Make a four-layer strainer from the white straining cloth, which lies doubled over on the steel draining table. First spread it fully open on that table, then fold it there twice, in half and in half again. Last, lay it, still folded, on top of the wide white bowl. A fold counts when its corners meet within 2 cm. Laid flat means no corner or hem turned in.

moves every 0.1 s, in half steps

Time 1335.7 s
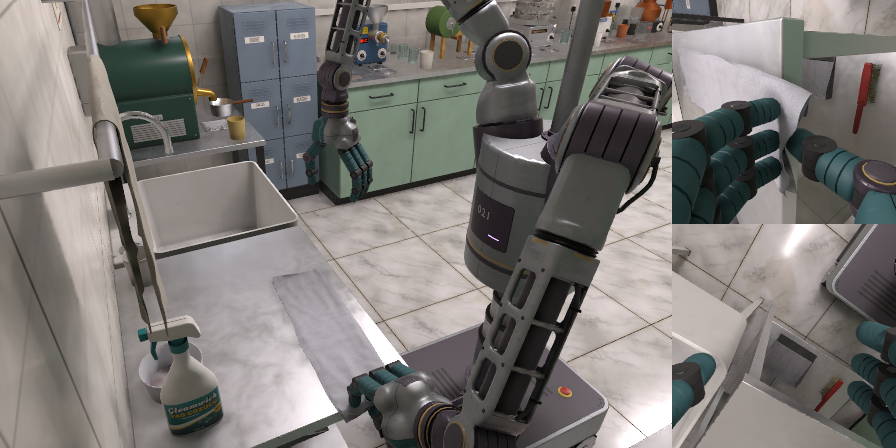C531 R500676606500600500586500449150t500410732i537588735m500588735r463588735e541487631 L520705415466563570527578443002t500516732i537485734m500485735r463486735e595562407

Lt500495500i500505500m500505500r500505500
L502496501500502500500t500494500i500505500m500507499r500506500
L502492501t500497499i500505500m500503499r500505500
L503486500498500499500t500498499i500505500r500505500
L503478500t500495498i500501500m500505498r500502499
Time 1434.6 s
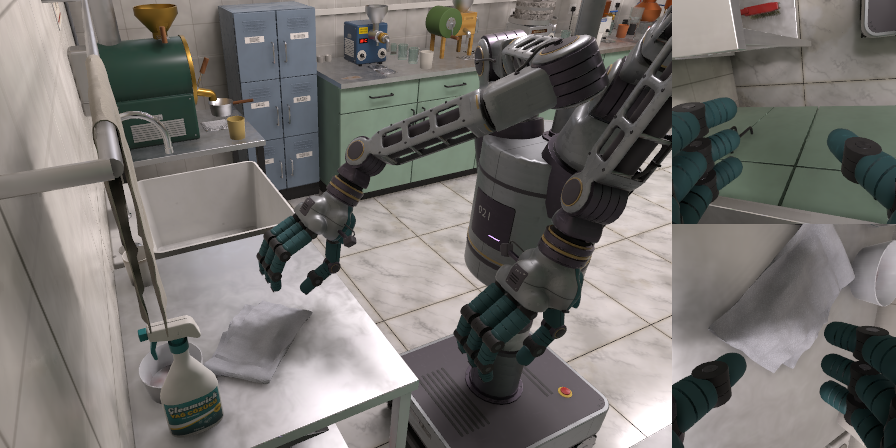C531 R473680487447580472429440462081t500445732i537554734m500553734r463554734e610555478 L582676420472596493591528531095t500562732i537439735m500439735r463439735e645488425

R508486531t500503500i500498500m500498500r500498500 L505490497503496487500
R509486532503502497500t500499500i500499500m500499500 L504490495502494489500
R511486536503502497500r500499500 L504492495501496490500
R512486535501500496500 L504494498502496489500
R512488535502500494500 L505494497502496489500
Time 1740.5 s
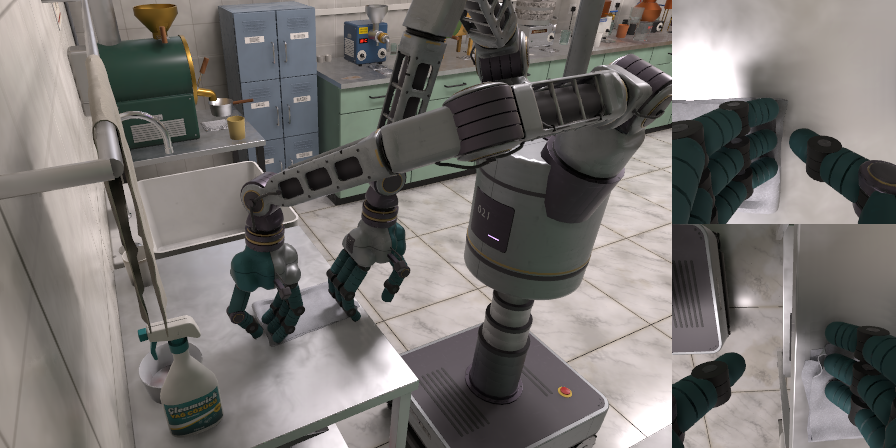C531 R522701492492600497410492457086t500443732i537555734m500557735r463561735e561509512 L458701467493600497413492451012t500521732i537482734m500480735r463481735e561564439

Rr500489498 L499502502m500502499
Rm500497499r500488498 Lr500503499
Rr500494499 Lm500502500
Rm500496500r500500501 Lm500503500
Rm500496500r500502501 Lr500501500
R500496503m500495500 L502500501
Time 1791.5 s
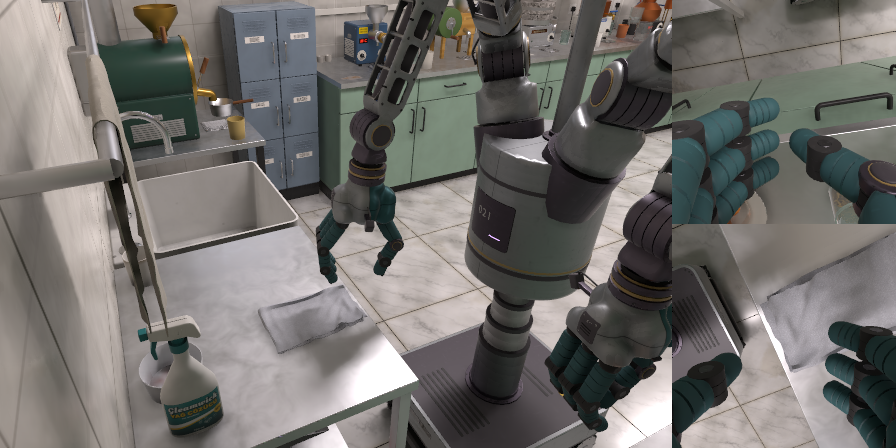C531 R513676493491599495401491496091t500439732i537559735m500558735r463558735e567491525 L612672391500600500596500526010t500521732i537483735m500483734r463482734e663490422

R505498507494536500500
R505498507492536501500
R503498505492534501500
R505496507492534501500
R503496505493536502500
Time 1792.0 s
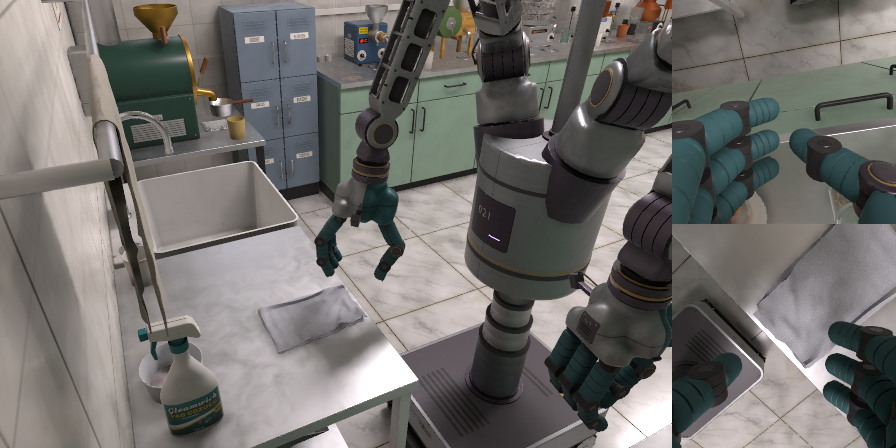C531 R514676494488599492405491530091t500439732i537559735m500558735r463558735e568490525 L612672391500600500596500526010t500521732i537483735m500483734r463482734e663490422

R503496505493536502500
R503498505492534501500
R505498507492534501500
R505498507492536501500
R505496504492536501500
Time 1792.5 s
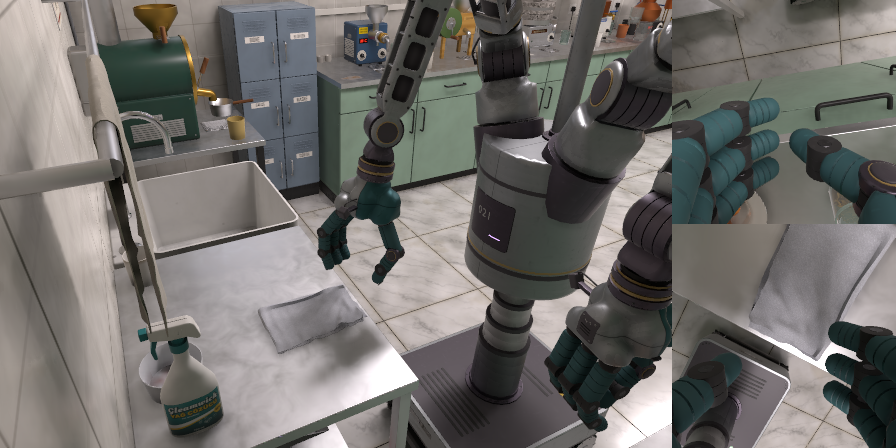C531 R514676495485598490421494561091t500439732i537559735m500558735r463558735e569489526 L612672391500600500596500526010t500521732i537483735m500483734r463482734e663490422

R506496505493534502500
R506496505493534502500
R505498504493536502500
R503498505493536499500
R503498505493536499500
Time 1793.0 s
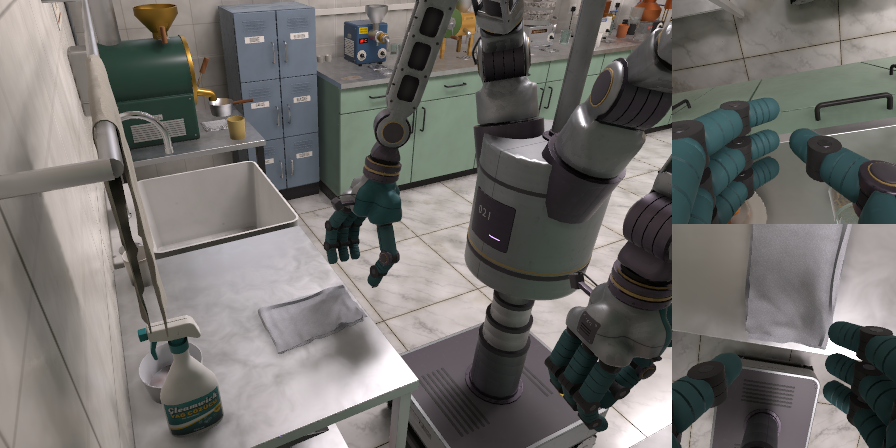C531 R515676495480597489446498584091t500439732i537559735m500558735r463558735e571489525 L612672391500600500596500526010t500521732i537483735m500483734r463482734e663490422

R503496505492534501500
R505498504493534502500
R506498505493534502500
R507498504492534501500
R507498504487532499500
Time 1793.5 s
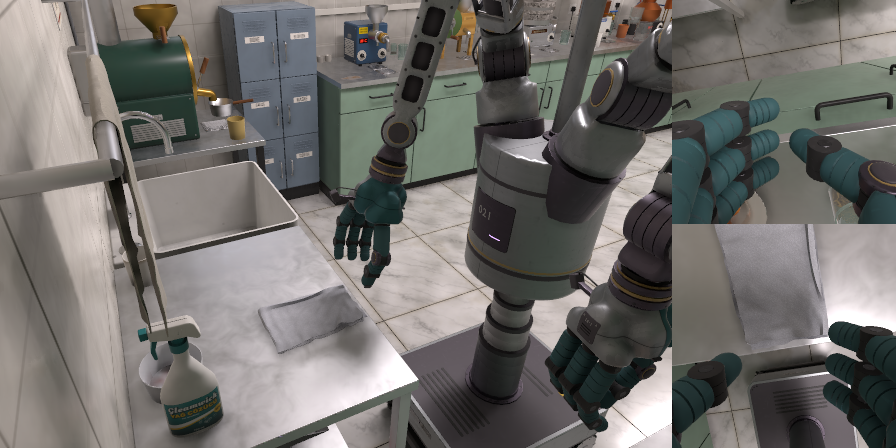C531 R516676496476596489476505597091t500439732i537559735m500558735r463558735e571488526 L612673391500600500597500526010t500521732i537483735m500483734r463482734e662490422

R505498507484530497500
R502498507483528496500
R502498507481526494500
R505498504481526494500
R505498504478528494500
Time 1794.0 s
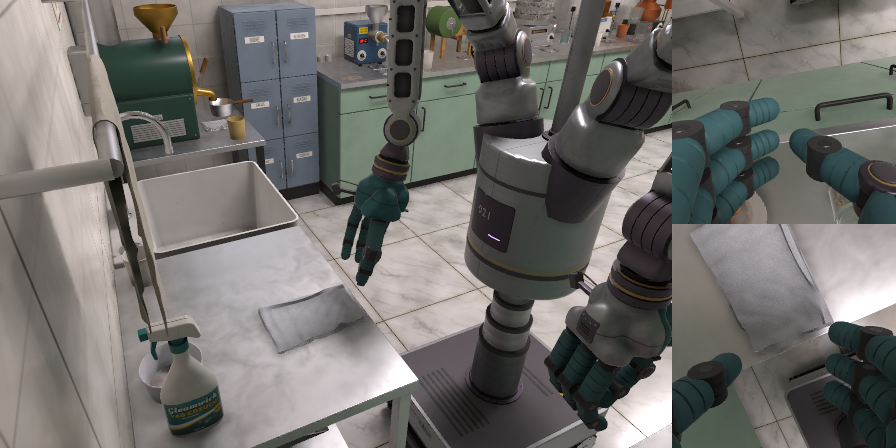C531 R517677496474595482502519598091t500439732i537559735m500558735r463558735e549488547 L612672391500600500597500526010t500521732i537483735m500483734r463482734e663490422

R507500504478530494500
R505502504477532493500e424534575
R507504504477532493500
R507504504477532493500
R506504505478532494500
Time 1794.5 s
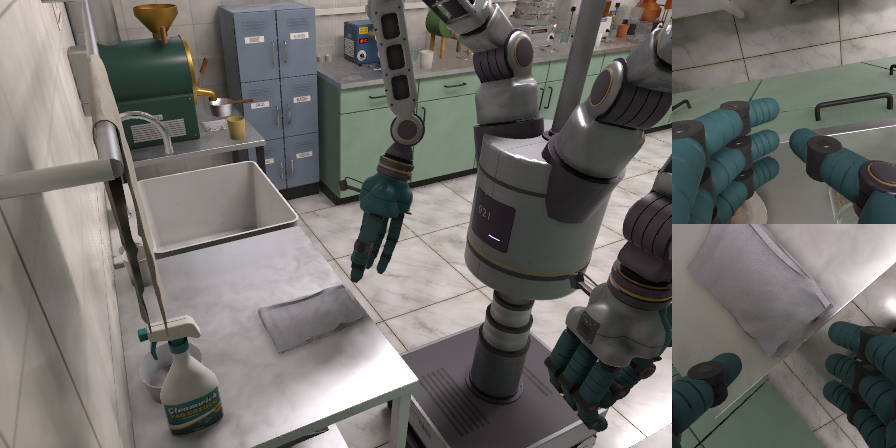C531 R518678497471592473533536587092t500439732i537559735m500558735r463559735e531496565 L612672391500600500597500526010t500521732i537483735m500483734r463482734e663490422

R506506505478530494500
R507508504480528496500
R505508504480528496500
R505508504480528496500
R505508504481526497500
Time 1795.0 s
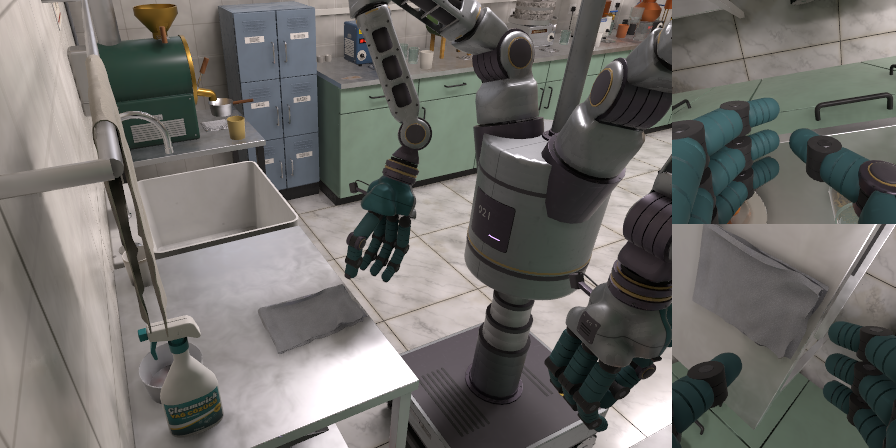C531 R519680497466588467556547568092t500439732i537559735m500558735r463559735e519508576 L612672391500600500596500526010t500521732i537483735m500483734r463482734e663490422

R503510503483524501500
R504516501486522507500
R504522501488522514500
R501528498488522516500
R498532499488522516500
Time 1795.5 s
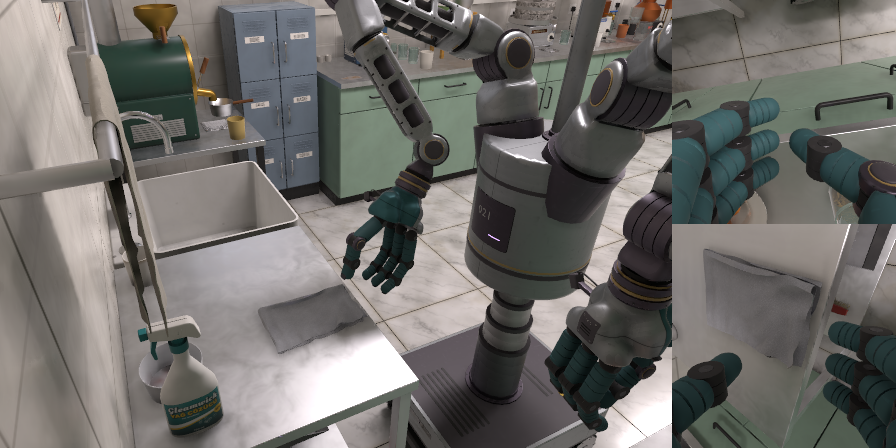C531 R519685496452581466564559548092t500439732i537559735m500558735r463559735e510525573 L612672391500600500596500526010t500521732i537483735m500483734r463482734e663490422

R498538499488522516500
R498540499490520518500
R498542499493518515500e493598435
R497540500494516513500e497586442
R497538500495512509500e500574457
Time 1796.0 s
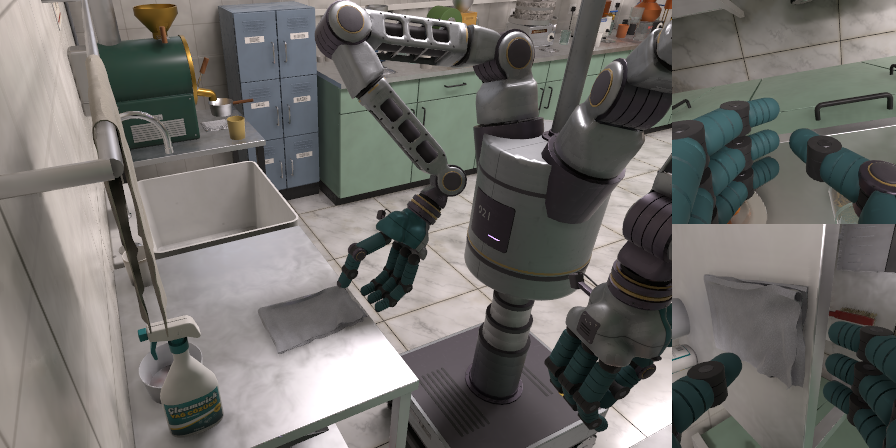C531 R517696495437571469564570532092t500439732i537559735m500558735r463559735e506550560 L612672391500600500596500526010t500521732i537483735m500483734r463482734e663490422

R497536500496508507500e502560464
R499534502498504506500e502550473
R499530502498500506500e500548484 L500496503
R499528502e501540490
R497530503500500503500
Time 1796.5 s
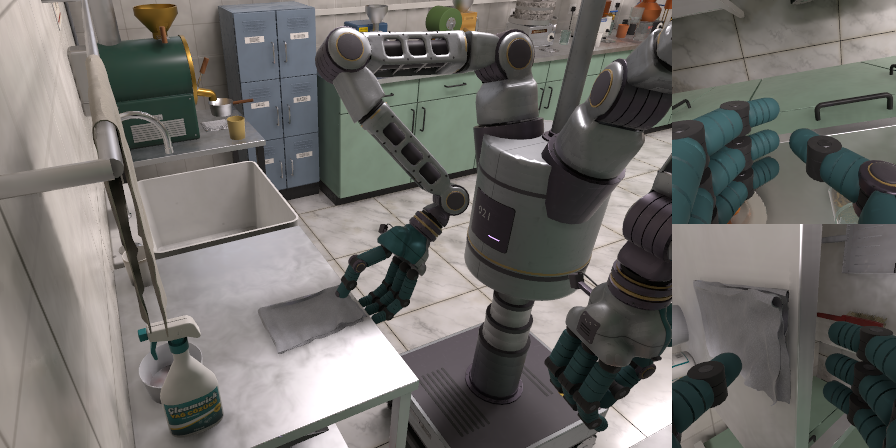C531 R516704495433567469561574529092t500439732i537559735m500558735r463559735e506563554 L612672391500600500596500526010t500521732i537483735m500483734r463482734e663490422

R497528500
R499522502
R500510503
hold
hold
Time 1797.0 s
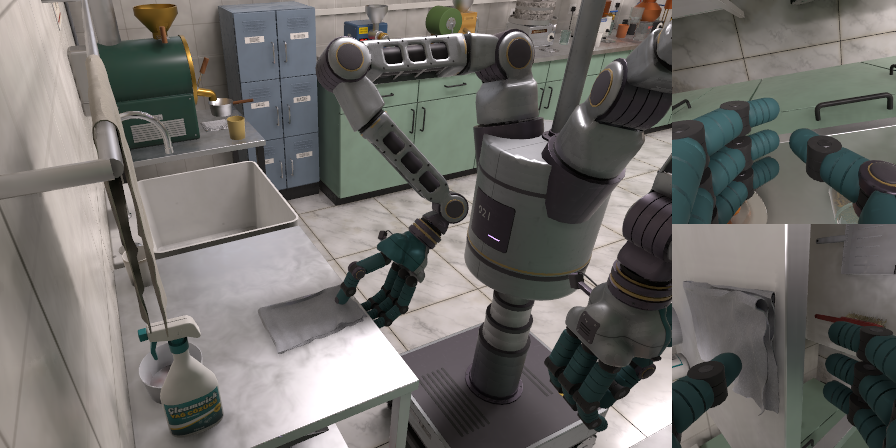C531 R516709495432567469560574529092t500439732i537559735m500558735r463559735e506568552 L612672391500600500596500526010t500521732i537483735m500483734r463482734e663490422

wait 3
R500496503
hold
hold
R502506507497500503500
R503516508
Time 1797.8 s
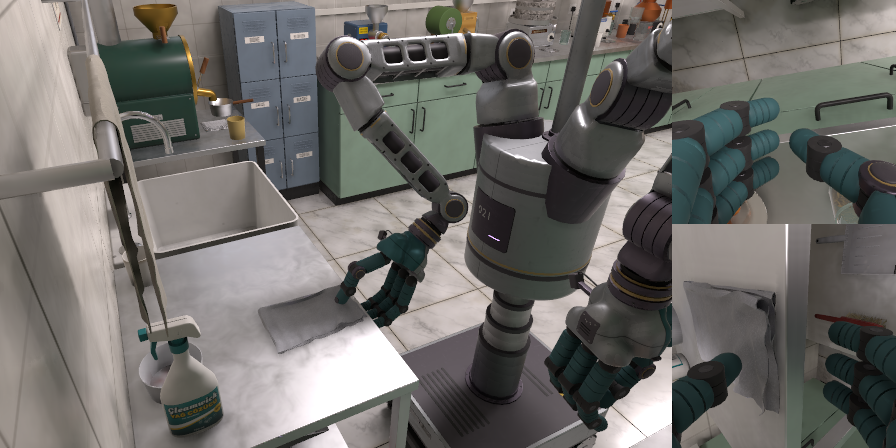C531 R515709495432567469560574529092t500439732i537559735m500558735r463559735e506569553 L612672391500600500596500526010t500521732i537483735m500483734r463482734e663490422

R505520510498500506500
R503516505
R503512503
R503508503499500502500
R502504504
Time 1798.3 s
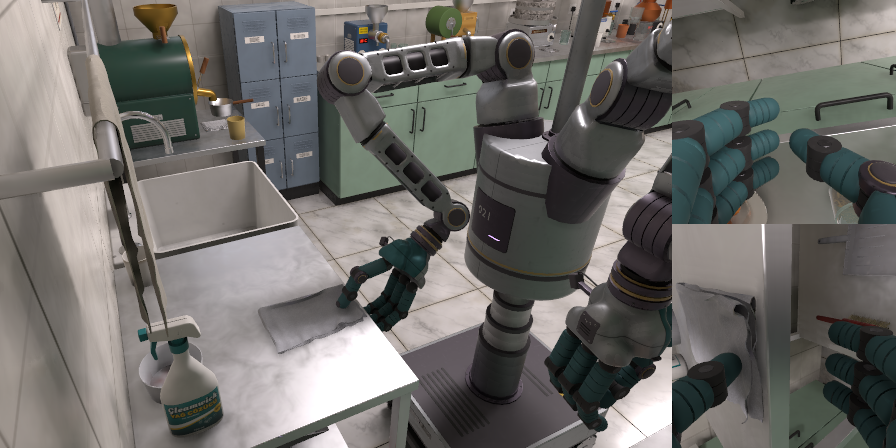C531 R516714496430564468558577528092t500439732i537559735m500558735r463559735e507576551 L612672391500600500596500526010t500521732i537483735m500483734r463482734e663490422

R500502503
hold
R502500501
Rt500501500
hold
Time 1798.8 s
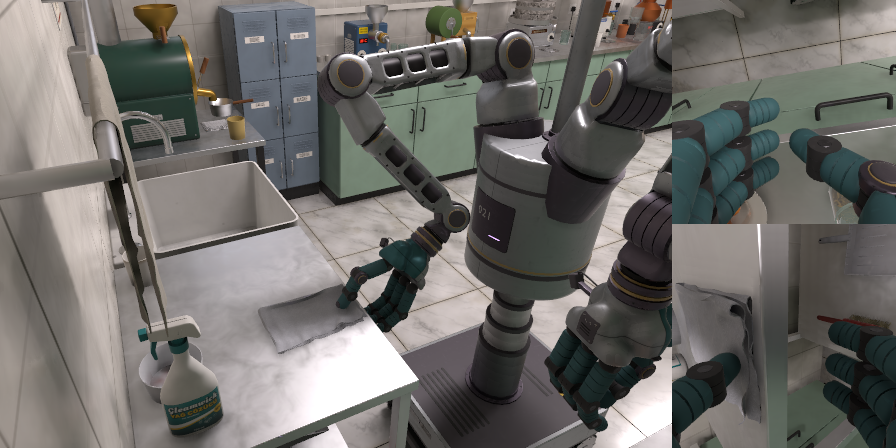C531 R516714496430564468557577527093t500437732i537559735m500558735r463559735e507577551 L612672391500600500596500526010t500521732i537483735m500483734r463482734e663490422

Rt500502500
hold
Rt500503500i500498500m500498500r500498500
R503498503m500499500r500499500
R505496504t500505499i500497499m500497499r500497499
R506494505t500505500i500496500m500497500r500496500
R508494507500500500500t500505500i500495500m500495500r500495500
R508494507t500505500i500496500
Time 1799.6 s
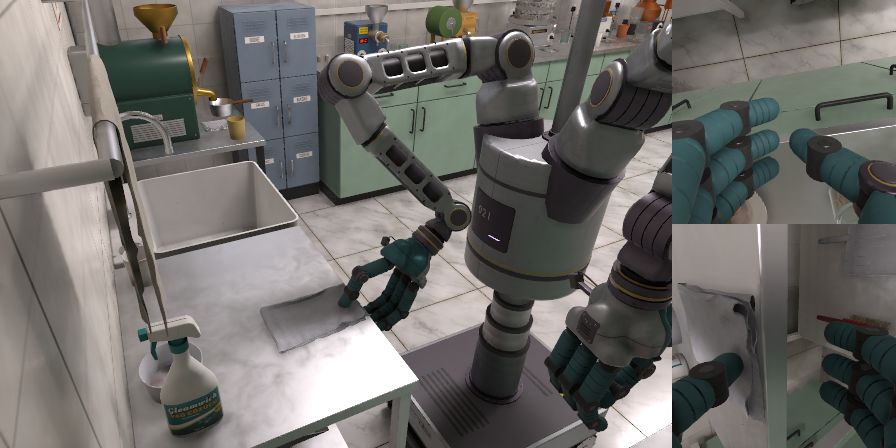C531 R517714497430564468557577527085t500441732i537554735m500554735r463554735e507577551 L612672391500600500596500526010t500521732i537483735m500483734r463482734e663490422

R507494504t500505500i500495500m500495500r500495500
R507494504499500502500t500505500e505500488
R506494505t500505500i500495500m500495500r500495500e505500488
R506494505t500505500e504502493
R506494505t500505500i500496500m500495500r500495500e500502500
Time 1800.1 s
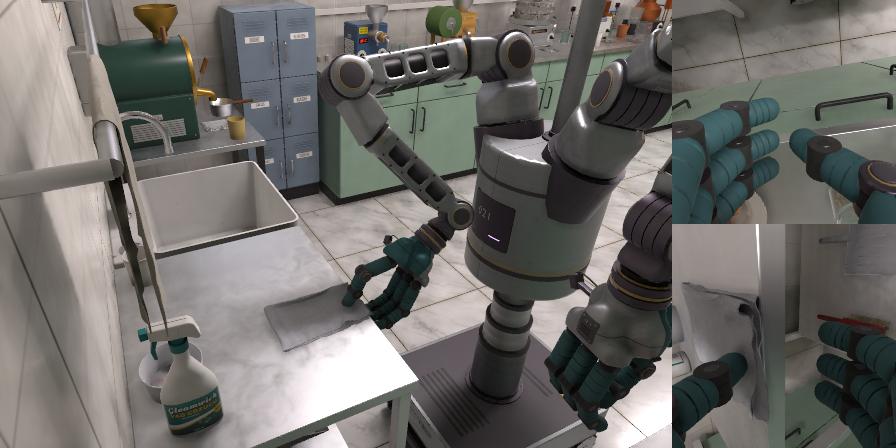C531 R519713497430563467557578527075t500445732i537548735m500548735r463548735e507577549 L612673391500600500596500526010t500521732i537483735m500483734r463482734e663490422

R506494505t500505500r500497500
R506494505499500502500t500505500i500495500m500495500r500496500
R507494504t500505500m500497500r500497500
R507494504t500506500i500495500m500496500r500495500
R506494505t500506500m500497500
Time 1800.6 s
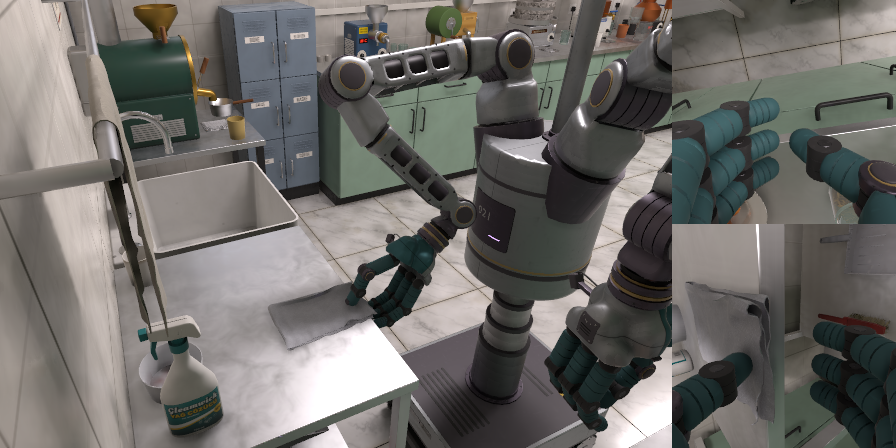C531 R520712498429562467556578527063t500451732i537542735m500542735r463542735e507578549 L612672391500600500596500526010t500521732i537483735m500483734r463482734e663490422

R506494505500500503500t500506500i500496500m500495500r500495500
R508494507t500506500r500497500
R506494505t500501500i500499500m500499500r500500501
Rt500504499i500498500m500499500r500499500
Ri500499500
R502498501
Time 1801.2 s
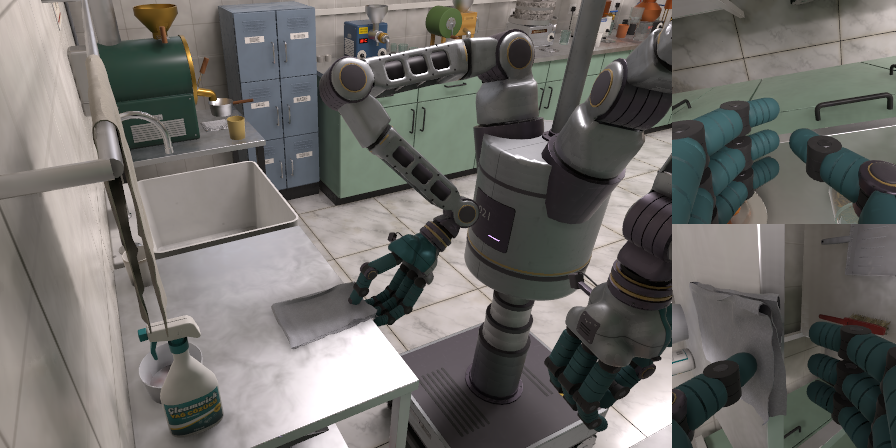C531 R521711498428562467555579527054t500456732i537538735m500538734r463539735e508579548 L612672391500600500596500526010t500521732i537483735m500483734r463482734e663490422

Rt500505498i500498499m500498499r500497499
Rt500507498i500497499m500497499r500497499
hold
Rt500505499
Rt500498501i500500501m500500501r500500501
R500498503497500503500t500500501m500501501r500501501
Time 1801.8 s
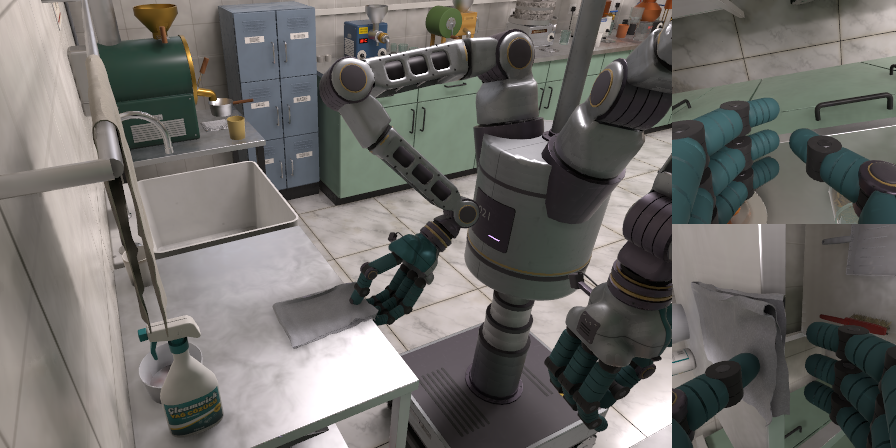C531 R521711498428561467555579527049t500458731i537536734m500536734r463536734e508579548 L612672391500600500596500526010t500521732i537483735m500483734r463482734e663490422

R497498500495500506500t500503500i500499500m500499500r500499500
R494498500495500509500t500504500i500497500m500497500r500496500
R496496502496500510500t500504500i500495500m500495500r500495500
R497496500496500510500t500504500r500496500
R499496502495500509500t500504500i500495500m500496500r500495500
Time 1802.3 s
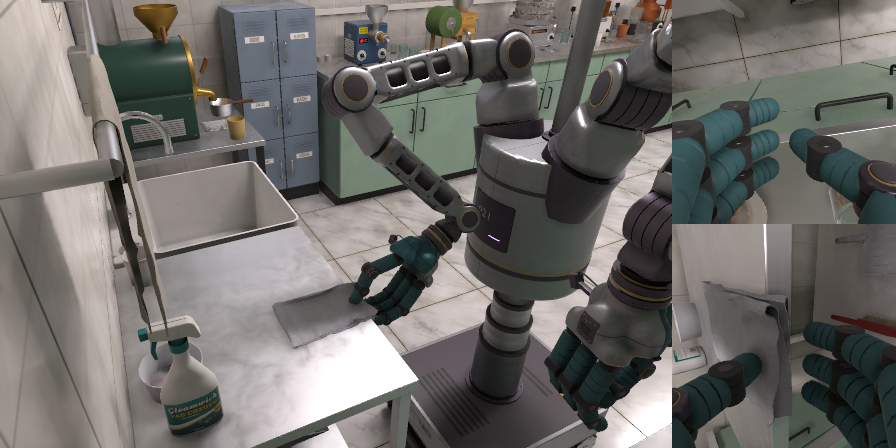C531 R520710498424555465549584524043t500462731i537532735m500532734r463532734e509584545 L612672391500600500596500526010t500521732i537483735m500483734r463482734e663490422

R497496500496500507500t500504500m500496500
R497494500498500506500t500504500i500495500m500496500r500496500
R499494502t500504500m500496500r500497500
R500494503500500500500t500504500i500496500m500496500r500495500
R500492503501500496500t500504500i500497500m500496500
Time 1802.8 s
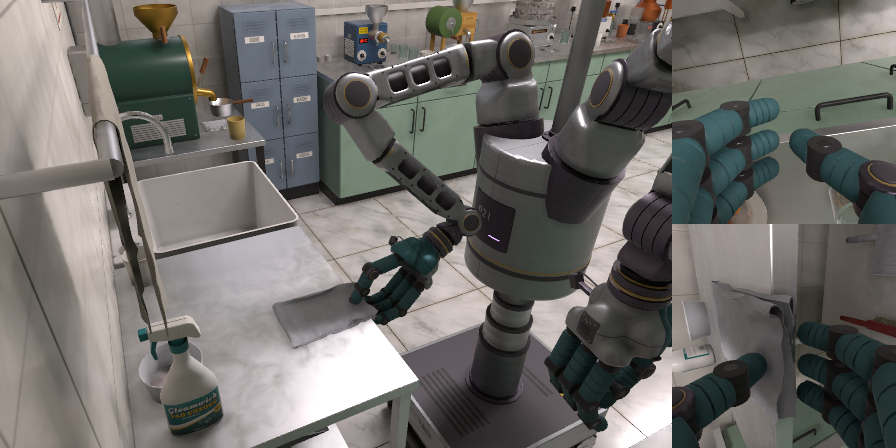C531 R519709497422551464546586523032t500467731i537526735m500527734r463527734e510586544 L612672391500600500596500526010t500521732i537483735m500483734r463482734e663490422

R500490503504500493500t500504500i500496500m500496500r500495500
R499488502504500490500t500504500m500496500r500497500
R500488500505500488500t500504500i500496500m500496500r500496500
R500490503505500488500t500504500e492456512
R500490503505500488500t500504500e494460513
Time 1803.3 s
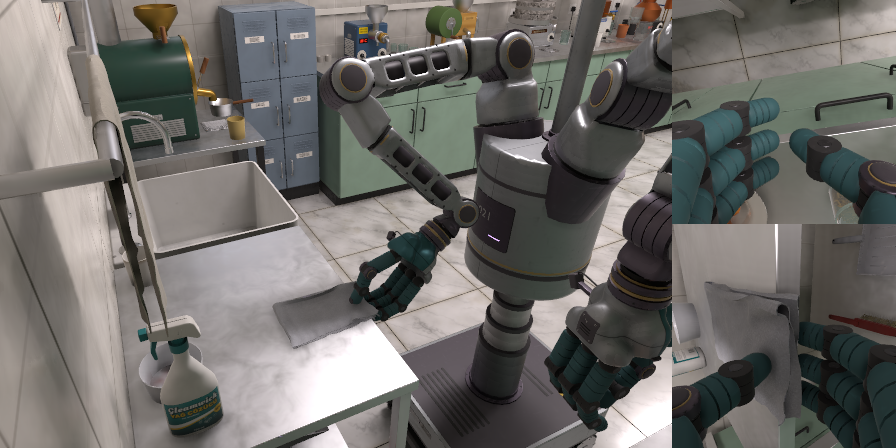C531 R519708497427559466553581526021t500472732i537521735m500521734r463521734e508577548 L612672391500600500596500526010t500521732i537483735m500483734r463482734e663490422

Rt500504500
Rt500501500
R500496503t500502500i500498500m500499500r500499500
Rt500505498i500497499m500497499r500497499
Ri500496499
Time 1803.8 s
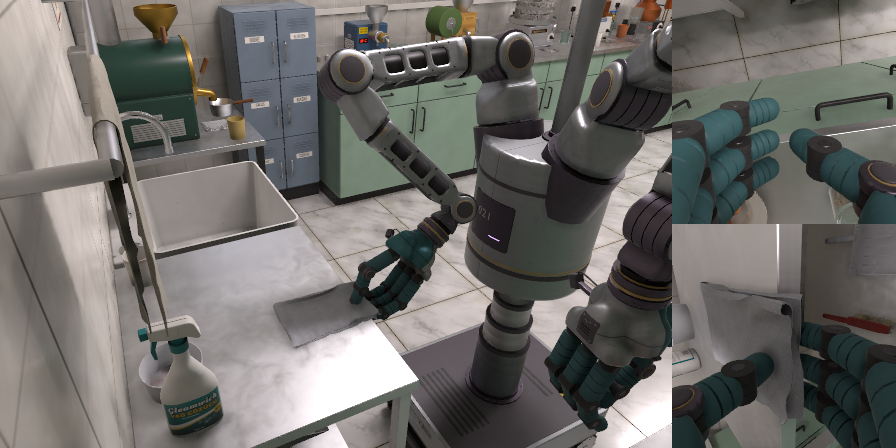C531 R519707497429562467556579527017t500475732i537519734m500520734r463519734e507574549 L612672391500600500596500526010t500521732i537483735m500483734r463482734e663490422

Rt500505498m500497499r500497499
hold
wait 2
R503496503
R503494503501500498500
R503494503t500503499
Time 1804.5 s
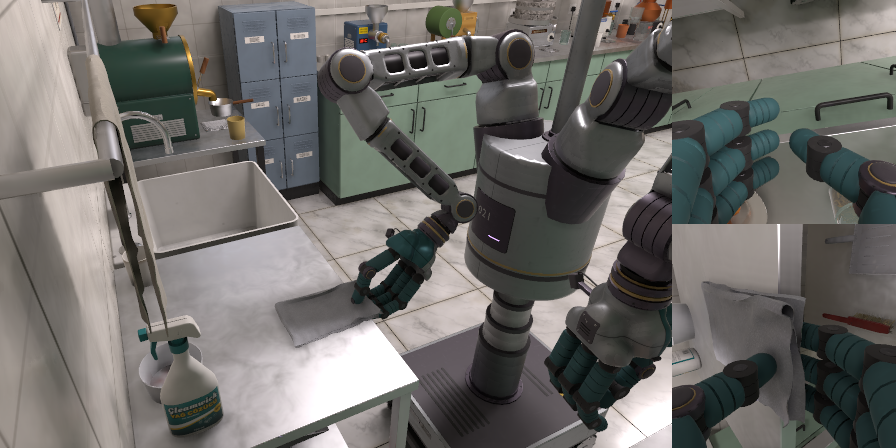C531 R520707497429562467556579527012t500477730i537516734m500517733r463517733e507574549 L612672391500600500596500526010t500521732i537483735m500483734r463482734e663490422

R502494504501500498500r500499500
R503492503i500499500m500499500
R503492503
R503494503
Rt500502500
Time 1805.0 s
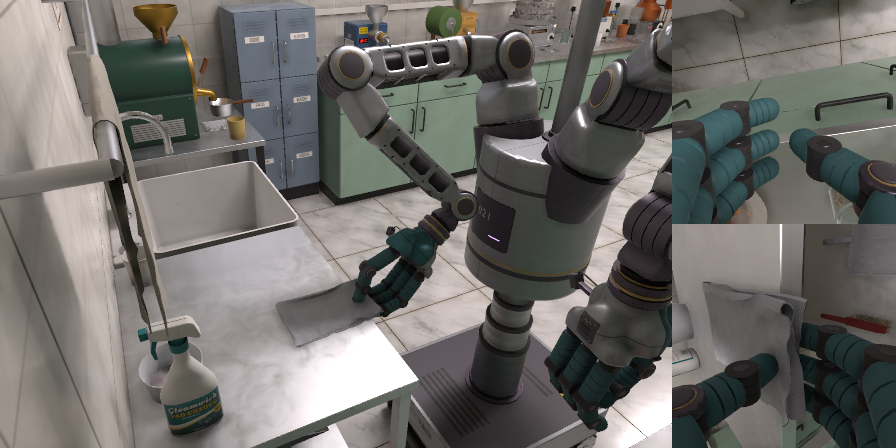C531 R520706498429563467556578527009t500479730i537516734m500517733r463516733e507572550 L612672391500600500596500526010t500521732i537483735m500483734r463482734e663490422

Rm500499500r500499500
hold
Ri500499500
Rt500501500m500499500r500499500
hold
Ri500499500m500499500r500499500
Rt500501500m500499500
Ri500499500r500499500
Ri500499500m500499500
Rt500501500
Ri500499500m500499500r500499500
hold
R500496503t500502500i500499500m500499500
R500492503r500499500
R500490503i500499500m500498500
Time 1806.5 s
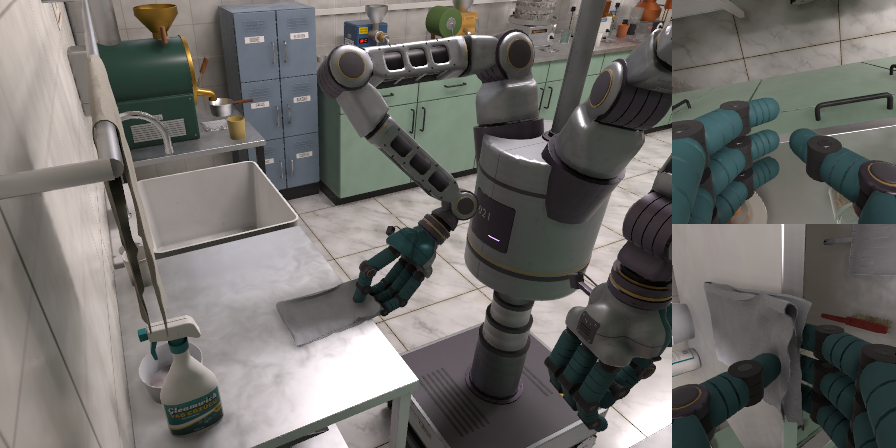C531 R520705498429563467556578527004t500482730i537513734m500514734r463513733e507572550 L612672391500600500596500526010t500521732i537483735m500483734r463482734e663490422

R502488501i500499500r500499500
R502486501r500499500
R500482503t500502500i500499500
R500480503i500499500m500498500r500499500
R500480503t500502499
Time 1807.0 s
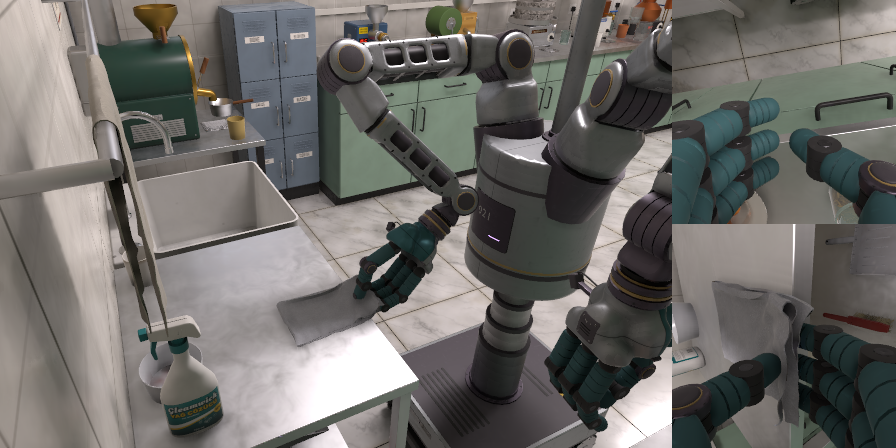C531 R520702498429563467557578527003t500483731i537512734m500514734r463512733e507569551 L612672391500600500596500526010t500521732i537483735m500483734r463482734e663490422

Rt500502499i500498500m500497499r500499500
R500494503t500503499r500498500
hold
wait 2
R502490501m500497499
R499482502i500499500
